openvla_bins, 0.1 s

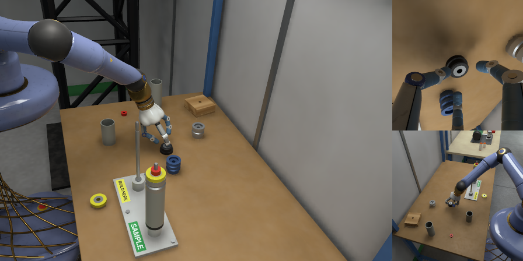R -124 31 1210, 29 77 57, 96 -25 -16, 55, tips 0 -21 147, 37 22 147, -37 21 147. Base. Camera 791, 9 -81 -58

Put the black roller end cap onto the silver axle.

127 131 130 128 128 128 99 128 128 128 128 128 128 128 128 128 128 128 128
